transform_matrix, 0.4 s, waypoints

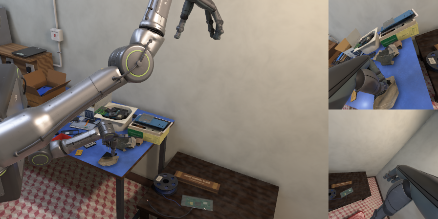R 739 33 818, 0 0 -100, 100 0 0, 114, tips 18 -13 147, 25 124 148, 5 125 149, -15 125 145, -33 123 122. L 506 423 60, -1 -3 -100, -27 -96 3, 0, tips 17 -48 149, 19 -63 150, 8 -54 74, -12 -51 67, -26 -50 60. Camera 302 -856 1054, 31 82 -48, 94 -32 7
right matrix: 0.000 1.000 -0.002 0.739 1.000 0.000 -0.002 0.033 -0.002 -0.002 -1.000 0.818; gripper: 0.114; thumb: 0.018 -0.013 0.147; index: 0.025 0.124 0.148; middle: 0.005 0.125 0.149; ring: -0.015 0.125 0.145; little: -0.033 0.123 0.122
left matrix: 0.962 -0.272 -0.009 0.506 -0.273 -0.962 -0.027 0.423 -0.001 0.028 -1.000 0.060; gripper: 0.000; thumb: 0.017 -0.048 0.149; index: 0.019 -0.063 0.150; middle: 0.008 -0.054 0.074; ring: -0.012 -0.051 0.067; little: -0.026 -0.050 0.060

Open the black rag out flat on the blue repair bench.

right matrix: 0.000 1.000 -0.001 0.739 1.000 0.000 -0.001 0.033 -0.001 -0.001 -1.000 0.818
left matrix: 0.962 -0.273 -0.009 0.506 -0.273 -0.962 -0.027 0.423 -0.001 0.028 -1.000 0.060; thumb: 0.021 -0.082 0.134; index: 0.026 -0.030 0.134; middle: 0.008 -0.053 0.075; little: -0.025 -0.049 0.061
